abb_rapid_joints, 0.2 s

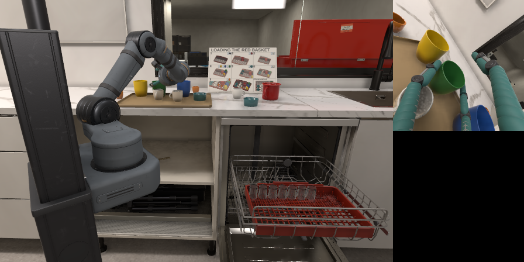R joints -91 73 37 89 75 73 -55, 481 574 802, 12 97 -21, 2 21 98, 89. Torso joints 596. Base. Camera -113 -624 958, 55 77 -33, 81 -58 0
MoveAbsJ [-91.5,73.0,37.1,89.2,74.8,73.4,-55.4], vmax, fine, tool0;
g_MoveTo 88.6;
Set_torso [595.6];
Set_base [0.0,0.0,0.0];

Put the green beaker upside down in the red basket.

g_MoveTo 49.0;
